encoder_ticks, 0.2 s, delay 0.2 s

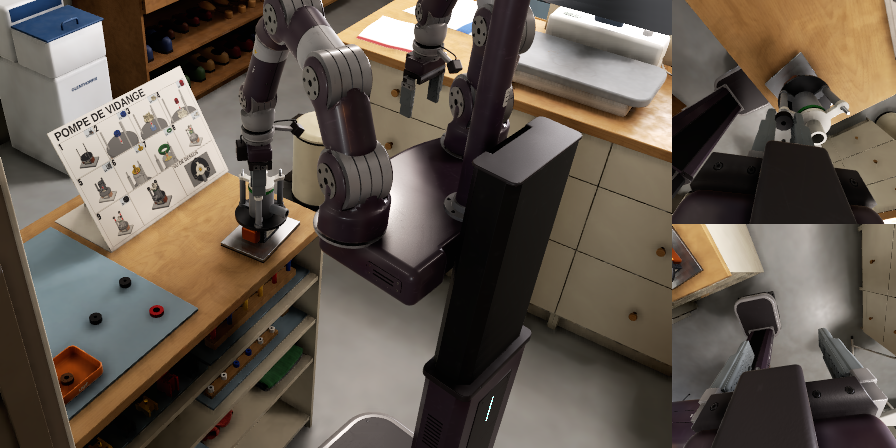R joints 28 -9 33 123 0 33 -28, 278 -307 310, 0 0 -100, 0 -100 0, 94. L joints -18 28 34 93 0 25 72, 421 71 184, 0 0 -100, 81 -59 0, 25. Torso joints 893. Base. Camera -576 998 1159, 50 -61 -62, -74 -67 6
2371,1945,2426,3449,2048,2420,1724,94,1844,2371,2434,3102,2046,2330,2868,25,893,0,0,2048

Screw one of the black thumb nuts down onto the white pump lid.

2370,1946,2426,3449,2048,2420,1725,94,1844,2390,2438,3090,2046,2323,2538,0,893,0,0,2048
